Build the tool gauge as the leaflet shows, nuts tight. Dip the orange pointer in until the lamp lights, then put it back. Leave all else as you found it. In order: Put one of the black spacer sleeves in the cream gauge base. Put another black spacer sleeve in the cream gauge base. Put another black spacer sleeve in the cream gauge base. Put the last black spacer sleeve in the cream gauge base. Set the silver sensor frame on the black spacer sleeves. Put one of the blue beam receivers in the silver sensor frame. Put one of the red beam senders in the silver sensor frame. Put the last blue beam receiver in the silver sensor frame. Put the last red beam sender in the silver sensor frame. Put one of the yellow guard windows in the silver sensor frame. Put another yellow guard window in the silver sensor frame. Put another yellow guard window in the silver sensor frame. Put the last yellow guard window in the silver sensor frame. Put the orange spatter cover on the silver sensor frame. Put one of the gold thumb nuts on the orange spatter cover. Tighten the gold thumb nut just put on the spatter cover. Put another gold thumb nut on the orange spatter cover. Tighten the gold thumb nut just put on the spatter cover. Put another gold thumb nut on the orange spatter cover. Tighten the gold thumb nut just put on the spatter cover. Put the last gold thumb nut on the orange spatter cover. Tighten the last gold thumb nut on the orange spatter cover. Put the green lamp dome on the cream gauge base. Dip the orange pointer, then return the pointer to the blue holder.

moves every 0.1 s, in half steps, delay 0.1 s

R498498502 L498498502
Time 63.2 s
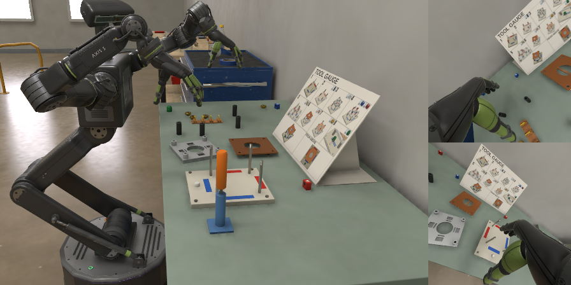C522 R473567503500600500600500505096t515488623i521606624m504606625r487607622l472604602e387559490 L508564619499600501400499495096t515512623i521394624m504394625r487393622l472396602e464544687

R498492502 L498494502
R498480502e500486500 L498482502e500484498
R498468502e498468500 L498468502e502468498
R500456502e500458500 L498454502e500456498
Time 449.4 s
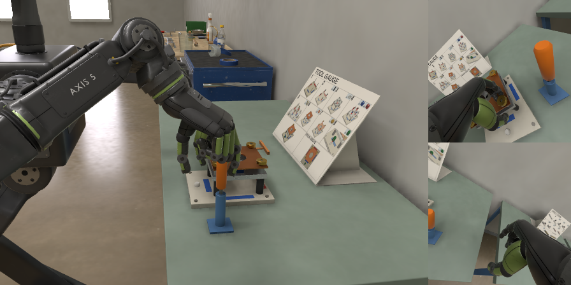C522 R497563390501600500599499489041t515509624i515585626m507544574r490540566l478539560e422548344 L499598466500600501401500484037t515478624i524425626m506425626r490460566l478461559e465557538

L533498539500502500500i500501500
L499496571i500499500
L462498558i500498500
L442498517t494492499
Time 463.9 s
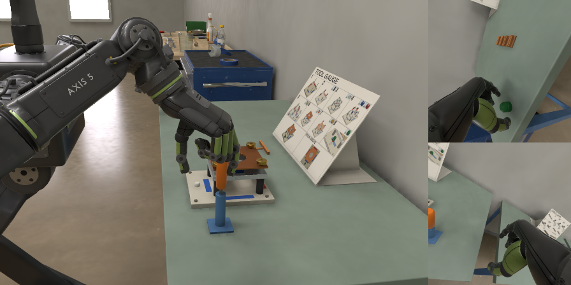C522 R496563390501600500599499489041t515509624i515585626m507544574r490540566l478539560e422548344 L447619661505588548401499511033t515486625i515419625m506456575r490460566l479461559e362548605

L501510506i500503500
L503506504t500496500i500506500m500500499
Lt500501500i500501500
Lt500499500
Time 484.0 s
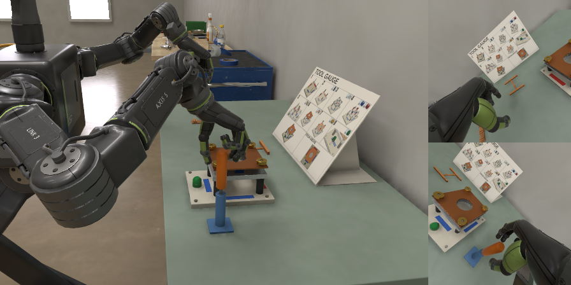C522 R503579436500600499592500540046t515516624i524577625m506577625r490540566l479539560e453556359 L485564551499600501401499485028t515483625i515423626m506457574r490460566l479461559e419547602

Rt500505500m500495500
Rt500504500i500496500m500495500
Rt500504500i500496500m500495500
Rt500504500i500496500m500495500
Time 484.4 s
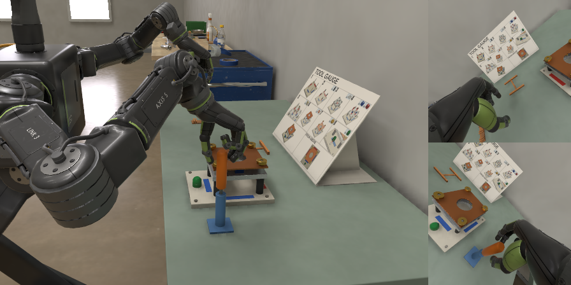C522 R503579436500600499592500540034t515522624i524571625m506570625r490540566l479539560e453556359 L485564551499600501401499485028t515483625i515423626m506457574r490460566l479461559e419547602

Rt500504500i500496500m500495500
Rt500504500i500496500m500495500
Rt500504500i500496500m500495500
Rt500505500i500496500m500495500
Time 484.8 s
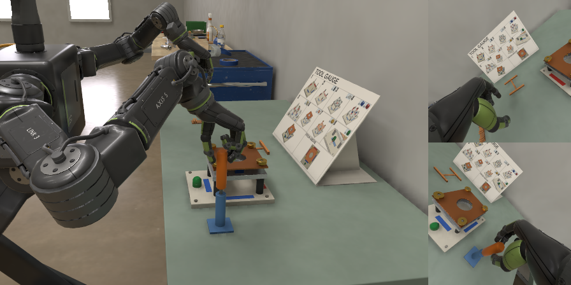C522 R503579436500600499592500540023t515527624i524566625m506564625r490540566l479539560e453556359 L485564551499600501401499485028t515483625i515423626m506457574r490460566l479461559e419547602

Rt500505500i500496500m500495500
Rt499500500i500495500m500495500
Rt500503499i500499500m500498499
Rt501511497i499497499m500496498r500500498l500500498
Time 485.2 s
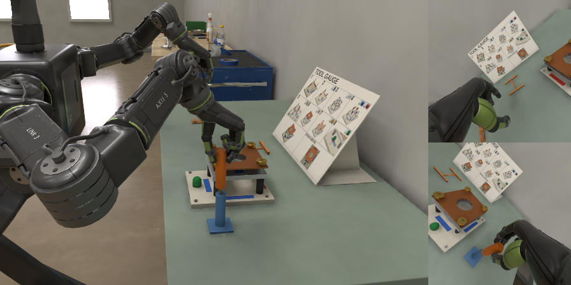C522 R503579436500600499592500540018t515529625i524563626m506561626r490540566l479539560e453556359 L485564551499600501401499485028t515483625i515423626m506457574r490460566l479461559e419547602

Rt502519495i499495498m500495497r500500497
Rt501519494i499493497m500493496l501500497
Ri499491497m500491496r500500497
R498488500r500500497l501501498
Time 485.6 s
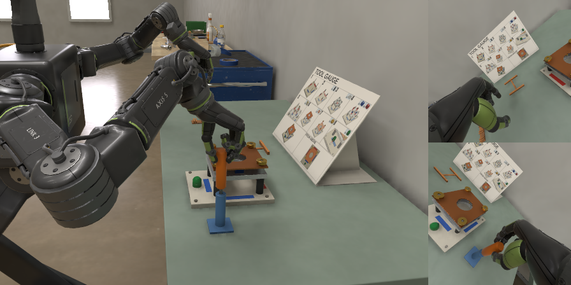C522 R503579436500600499592500540016t516531624i524563625m506561625r490540563l479539557e453556359 L485564551499600501401499485028t515483625i515423626m506457574r490460566l479461559e419547602

R496468501l500500498
R496444501r500500497l500500498
R498424502
R498410502t501517495r500501497l500501498
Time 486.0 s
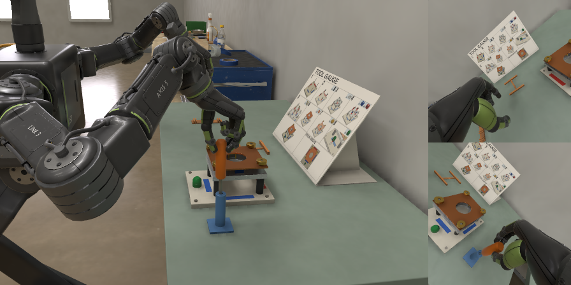C522 R502571436500600499592500540016t516531624i524563625m507561625r490540560l479540554e455554361 L485564551499600501401499485028t515483625i515423626m506457574r490460566l479461559e419547602

R496402501
R499410518
R505430548r499501498l500501498
R512456575
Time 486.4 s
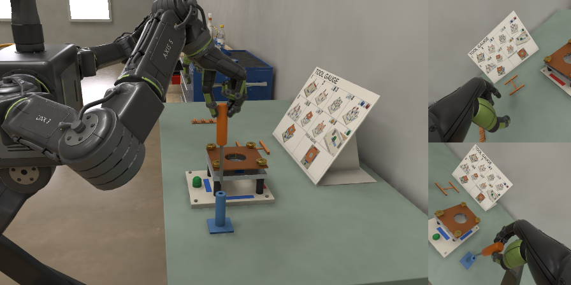C522 R502553438500600499592500540016t516531624i524563625m507561625r490541558l479541553e461546367 L485564550499600501401499485028t515483625i515423626m506457574r490460566l479461559e419547602

R515478591
R516492597r500502499e542474576
R518494598e537476581 Le496494503
R518492596
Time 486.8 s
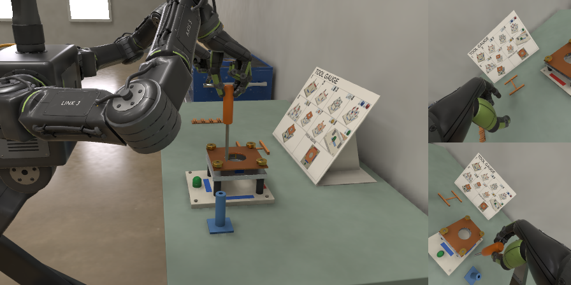C522 R507548460499600499592501540016t516531624i524563625m507561625r490543556l478541551e472540383 L486564551499600501401499485028t515483625i515423626m506457574r490460566l479461559e419547602

R517496592
R517502580
R512506567
R506512546
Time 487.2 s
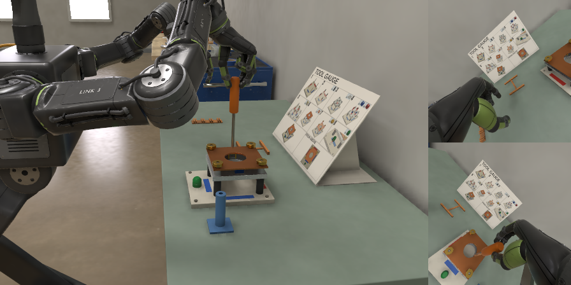C522 R511547477499600499592501540016t516531624i524563625m507561625r490543556l478541551e479536401 L485564551499600501401499485028t515483625i515423626m506457574r490460566l479461559e418546602

R504518524
R501518508
hold
hold
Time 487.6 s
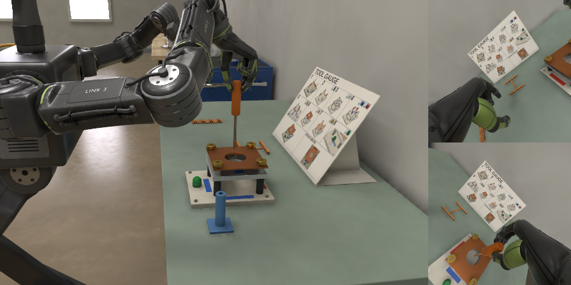C522 R512551484500600499592501540016t516531624i524563625m507561625r490543556l478541551e480538407 L485564551499600501401499485028t515483625i515423626m506457574r490460566l479461559e418546602

hold
R498498498
R498498498
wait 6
R499496496
hold
hold
R497498496
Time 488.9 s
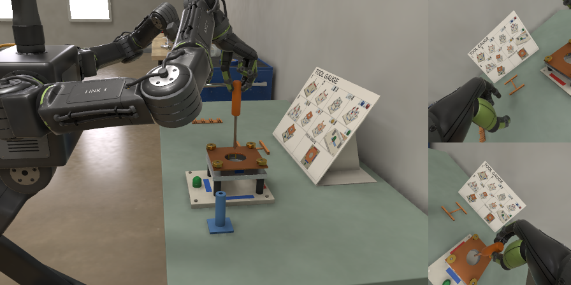C522 R512551485500600499592501540016t516531624i524563625m507561625r490543556l478541551e480538407 L485564551499600501401499485028t515483625i515423626m506457574r490460566l479461559e418546602

Rt502517494
R497500496
R497508494
R497518492
R499532492
